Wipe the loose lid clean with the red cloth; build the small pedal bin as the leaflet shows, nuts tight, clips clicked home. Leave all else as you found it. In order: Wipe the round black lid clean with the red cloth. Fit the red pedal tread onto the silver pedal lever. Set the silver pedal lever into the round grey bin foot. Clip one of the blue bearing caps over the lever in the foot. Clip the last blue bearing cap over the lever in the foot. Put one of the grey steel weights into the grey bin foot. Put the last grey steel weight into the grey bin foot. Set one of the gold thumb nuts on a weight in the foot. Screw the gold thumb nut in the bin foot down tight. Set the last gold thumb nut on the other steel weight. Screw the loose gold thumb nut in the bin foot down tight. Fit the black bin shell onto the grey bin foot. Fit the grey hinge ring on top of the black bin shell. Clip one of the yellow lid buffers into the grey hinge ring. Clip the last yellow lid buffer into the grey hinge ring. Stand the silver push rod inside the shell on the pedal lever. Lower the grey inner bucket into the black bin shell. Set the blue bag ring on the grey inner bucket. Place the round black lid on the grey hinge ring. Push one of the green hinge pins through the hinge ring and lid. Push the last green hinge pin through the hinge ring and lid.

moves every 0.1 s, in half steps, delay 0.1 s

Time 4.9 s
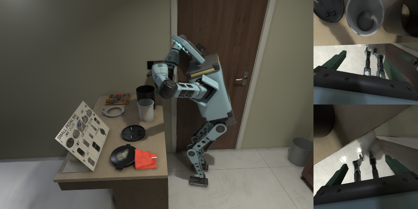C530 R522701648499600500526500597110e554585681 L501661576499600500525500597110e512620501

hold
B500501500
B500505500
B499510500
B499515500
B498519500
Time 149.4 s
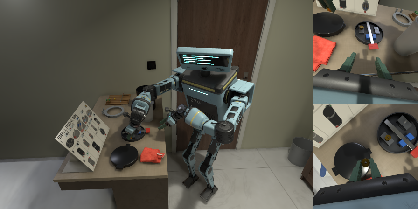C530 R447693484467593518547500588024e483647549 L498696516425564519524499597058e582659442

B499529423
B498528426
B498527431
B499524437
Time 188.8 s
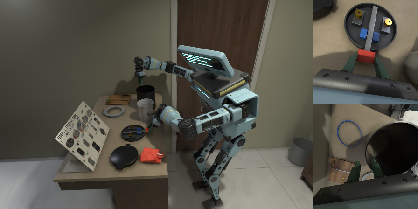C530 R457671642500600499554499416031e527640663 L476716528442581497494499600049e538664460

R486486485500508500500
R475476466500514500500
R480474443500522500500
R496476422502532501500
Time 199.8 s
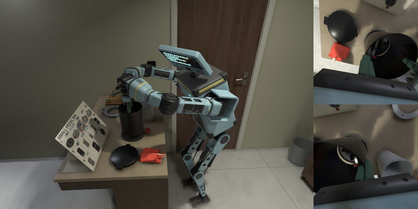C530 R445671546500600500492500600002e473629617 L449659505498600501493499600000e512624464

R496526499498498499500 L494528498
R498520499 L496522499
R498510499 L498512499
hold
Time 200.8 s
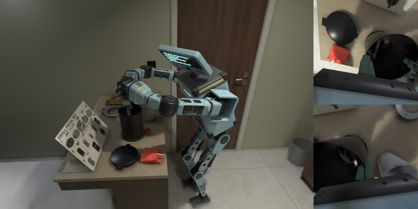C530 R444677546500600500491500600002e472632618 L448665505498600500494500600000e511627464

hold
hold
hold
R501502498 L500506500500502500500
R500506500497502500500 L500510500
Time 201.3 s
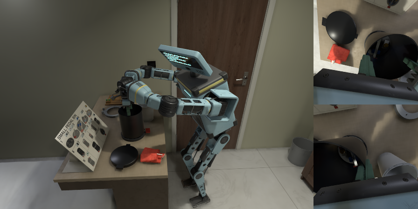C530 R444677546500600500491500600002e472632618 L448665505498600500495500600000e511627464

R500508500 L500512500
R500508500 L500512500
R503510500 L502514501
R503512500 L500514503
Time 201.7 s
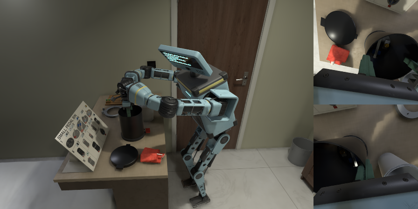C530 R444679546500600499492501600002e472633618 L448668505498600500495500600000e511629463

R500512500 L499512502
R500510500 L500510500
R500504500 L500506500
hold
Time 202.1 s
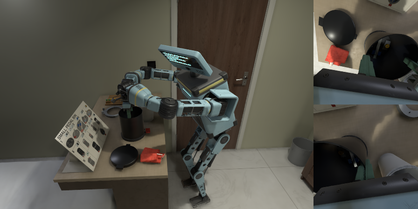C530 R444681546500600499492501600002e472634618 L448670505498600500495500600000e510630462

hold
hold
R498502499 L500510500
R498504499 L500518500
R500508500 L501516498
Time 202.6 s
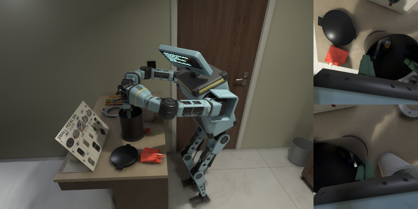C530 R444681546500600499492501600002e472634618 L448672505498600500495500600000e510631462

R501510498 L500512500
R500514500 L500516500
R498518499 L498518499
L498520499
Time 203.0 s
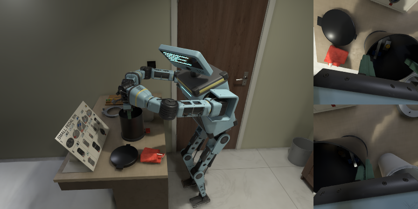C530 R445682546500600500492500600002e472634618 L448672505498600500495500600000e510631462

R500516500 L500518500498502499500
R500510500 L500512500
R500506500 L500506500
R500502500 L500496500
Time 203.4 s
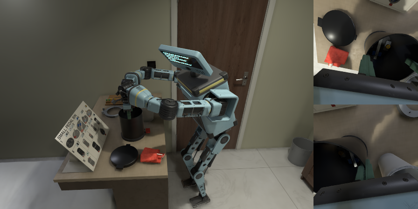C530 R444682546500600500492500600002e472634618 L448672505498600499496501600000e510632462

R500498500 L500486500
L502484501
hold
hold
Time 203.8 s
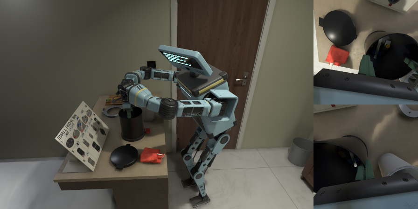C530 R444682546500600500492500600002e472634618 L448670505498600499496501600000e510631462

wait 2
L500500500
R500500500500500500529 L500488500e504486501
L500466500
L503450492
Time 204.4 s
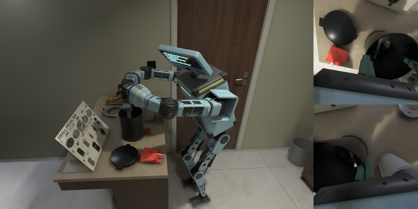C530 R444682546500600500492500600018e472634618 L448668505498600499496501600000e511628463

L506450479
R500484500 L512450454
R501454498 L518452429
R499436502 L521458421e531476448
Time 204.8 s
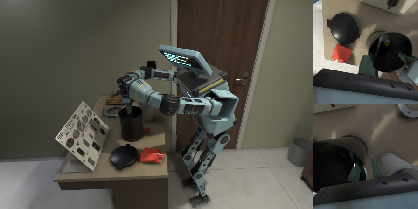C530 R444680546500600500492500600031e472634618 L449658500498600499496501600000e513624461

R496438509500502500500 L520470433e530474457
R482454537500508500500 L512484457e524480471
R461474573500512500500 L504494485
R446500599500514500500 L498502499
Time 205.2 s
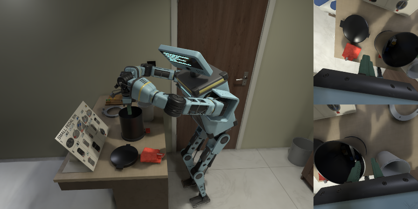C530 R443667549500600500495500600031e473628619 L453651486498600499496501600000e519619452

R440518610500518500500
R439530612500518500500 L500500500
R440538607500518500500e515518561
R441542606500520500500
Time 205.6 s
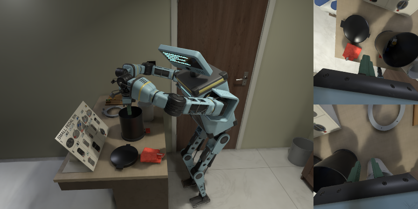C530 R430670572500600499507501600031e475631633 L453651486498600499496501600000e519619452

R441546606502520501500
R441550606502520501500
R442554604500520500500
R445558601500518500500
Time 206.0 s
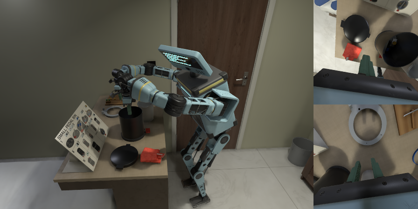C530 R417680595500600499522501598031e477636643 L453651486498600499496501600000e519619452

R447566598502518501500
R454580588502518501500
R465596571500516500500
R475598546500512500500
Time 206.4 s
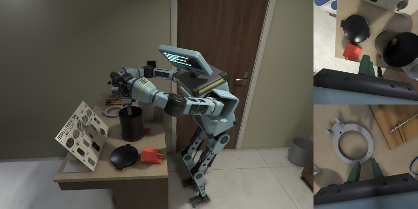C530 R405697619500600499537501593031e477645645 L453651486498600499496501600000e519619452

R487588520502508501500
R498560503
R501526498
hold
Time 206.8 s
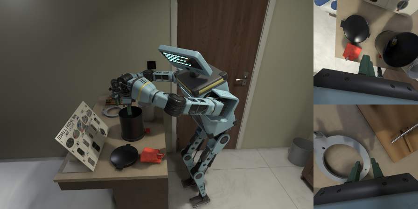C530 R403713623501600500541500591031e477651643 L453651486498600499496501600000e519619452

hold
hold
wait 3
L500502500
hold
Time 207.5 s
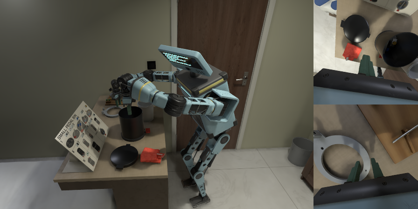C530 R403713623500600500541500591031e477652643 L453651486498600499496501600000e519619452

hold
hold
R502514501500502500500
R504526501500504500500
R503532502
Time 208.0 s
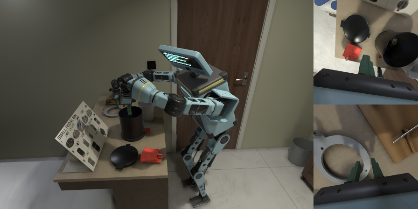C530 R403714623500600500542500591031e477652643 L453651486498600499496501600000e519619452

R500530500
R500518500
hold
hold
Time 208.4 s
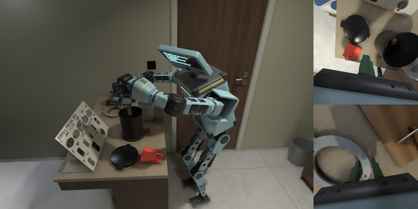C530 R403720623500600500543500590031e477655643 L453652486498600499496501600000e519619452

hold
R500500500500500500469
hold
hold
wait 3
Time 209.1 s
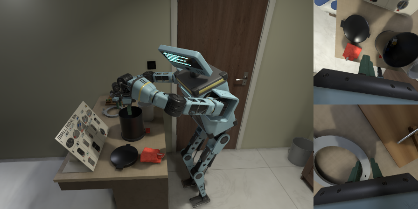C530 R403720623500600500543500590022e477655643 L453652486498600499496501600000e519619452

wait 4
R500496500
R500472500
R502440497
R512410484e508452519 L500498500
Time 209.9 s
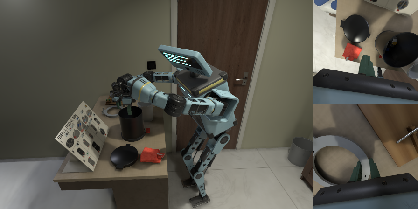C530 R403718623500600500543500590021e477654643 L453652486498600499496501600000e519619452

R524394471e512444524
R536392455
R546402445500502500500
R549406434
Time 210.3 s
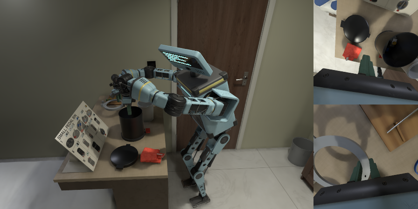C530 R408697617500600500543500590021e479643648 L453651486498600499496501600000e519619452

R552414427 L500500500
R555420419
R556424415498502499500
R556430412
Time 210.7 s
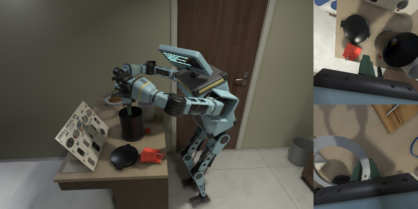C530 R420678602499600500544500590021e480635649 L453651486498600499496501600000e519619452

R557436408e490462463
R557442403e491464458
R559450402500502500500e488466449
R560460400
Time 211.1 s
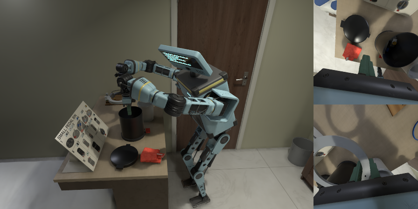C530 R432663582499600500544500590021e478628641 L453651486498600499496501600000e519619452

R562468397 L498500503502502501500
R562482394 L482498527502514501500
R561500395498502499500 L464500551500528500500
R554526408 L448504576500546500500
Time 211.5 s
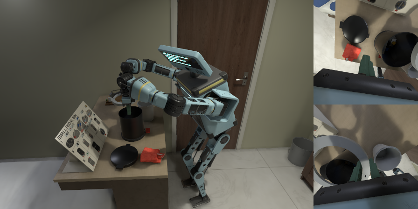C530 R446656559499600501545500589021e476622627 L451651488498600500500500600000e517619454

R542544427e492510454 L441508588500556500500
R527552458e494514475 L450526580500552500500
R510548483e495518496 L463542560499542502500
R502532497 L480550530499524502500
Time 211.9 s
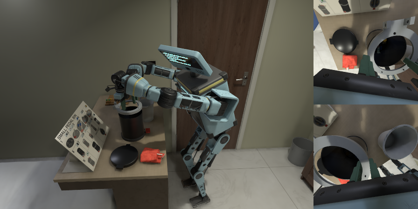C530 R455664543500600500546500589021e474624617 L440653505499600500536500593000e509621477

R500510500 L493542510
L500526497502502501500
hold
L499500502500500500500
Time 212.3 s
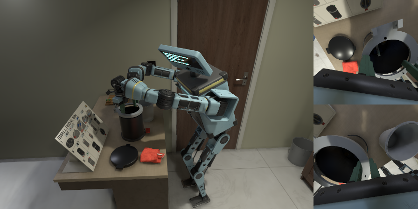C530 R455669543500600500546500589021e473626617 L437662509498600500546501589000e508626480

hold
L500500500
R498500499 L501500498
R498508499 L501508498
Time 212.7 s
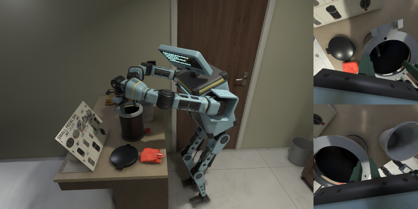C530 R455669543500600500546500589021e473626617 L437662509498600500546501589000e507626480

R498516499499498502500 L500514500
R498516499 L498516499498498499500
R500508500 L500510497
L501506498
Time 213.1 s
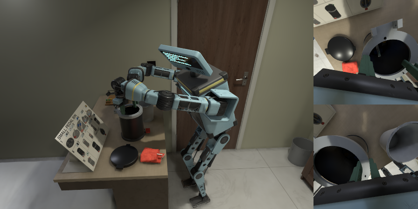C530 R455671543499600500545501589021e473627617 L437665508498600500546501589000e507627479

R500502503500500500500
R497502500
R497502498
R500502497 L500500500
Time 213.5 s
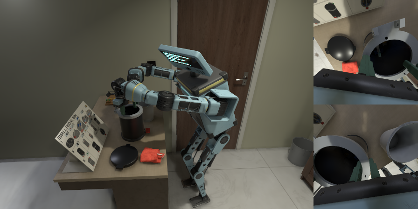C530 R455672543500600499545501589021e473627618 L438666508499600499546501589000e507627479

R503502500
R503504500 L500506500
R500508500 L500512500
R499512502 L500514500
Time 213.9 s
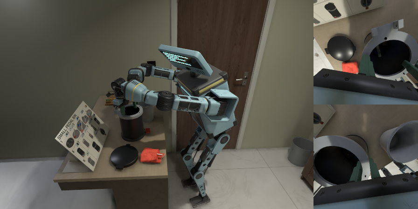C530 R455672543499600500545501589021e473628618 L438666508499600500546501589000e507628478

R497512500 L500512500
R498508499
hold
L498502499
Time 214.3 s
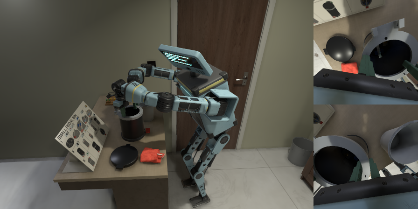C530 R455674543499600499545501589021e473629618 L438668508498600500546501589000e507629478

hold
hold
hold
L499508502
R500506500 L499516502
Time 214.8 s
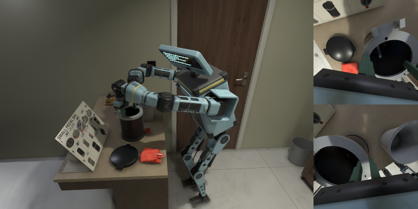C530 R455674543499600499545501589021e473629618 L438669508498600500546501589000e507629478

R500510500 L498516499
R500514500 L500512497e503496492
R499518502 L498516499e502500494
R497520500 L498518499
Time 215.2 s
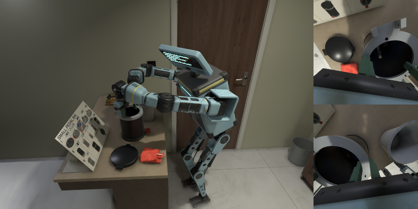C530 R455674543499600500545501589021e473629618 L438670508498600500546501589000e507629477

R497520500 L498520499
L497516498
R497514500 L497512498
R497508500 L498506499
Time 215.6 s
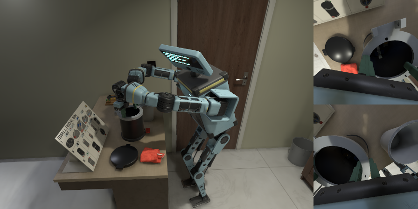C530 R455674543499600499545501589021e473629618 L438671509498600500546501589000e507629477

R497504500 L498494499
R497502500 L498486499
L498484499
hold
